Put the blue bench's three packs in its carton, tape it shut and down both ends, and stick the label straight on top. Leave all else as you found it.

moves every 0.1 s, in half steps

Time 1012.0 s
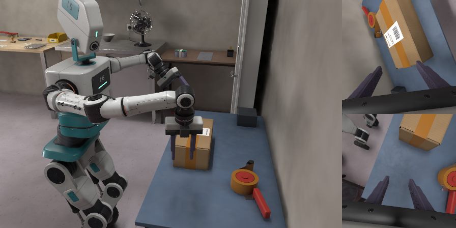C525 R513649482500598517600500504057e440597478 L523638599560571462440570538100e470604694

L527494585500532500500
L525496585500532500500
L525498585500534500500
L525498584500534500500
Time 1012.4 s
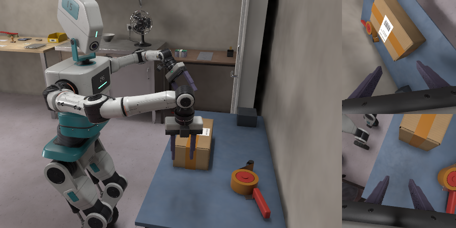C525 R513649482500598517600500504057e440597478 L529637618548571448451571551100e455606710

L522498578500532500500
L517498563500526500500
L513498545502518499500
L506500522502510499500
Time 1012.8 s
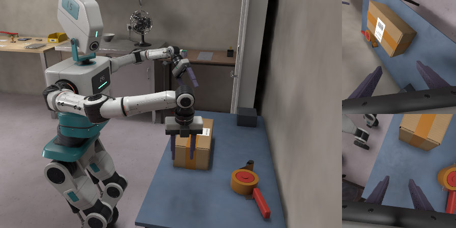C525 R513649482500599517600500504057e439597477 L533636630539571441461571559100e449608714

hold
hold
L500500500
hold
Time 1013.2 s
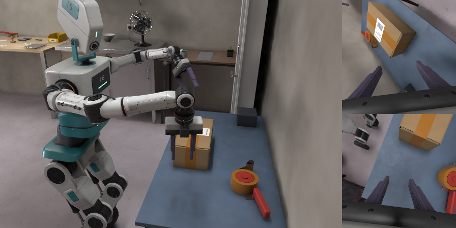C525 R513649482500599517600500504057e439597477 L533636630539571441461571559100e449608714

hold
hold
hold
hold
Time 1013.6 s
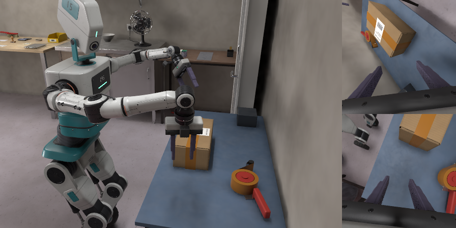C525 R513649482500599517600500504057e440597478 L533636630539571441461571559100e449608714

done
